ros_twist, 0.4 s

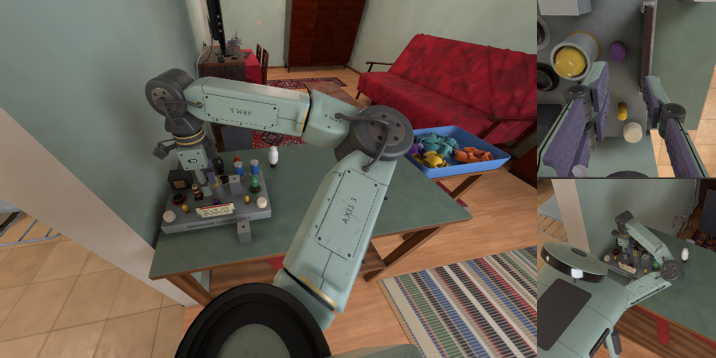R 602 93 161, -1 0 -100, -100 -1 1, 31. Base. Camera 236 -15 530, 69 -13 -71, -18 -98 0

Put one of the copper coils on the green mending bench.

twist: {linear: {x: 0.125, y: 0.114, z: -0.006}, angular: {x: 0.00, y: 0.00, z: 0.00}}
gripper: {position: 0.031}
cmd_vel: {linear: {x: 0.000, y: 0.000}, angular: {z: 0.000}}
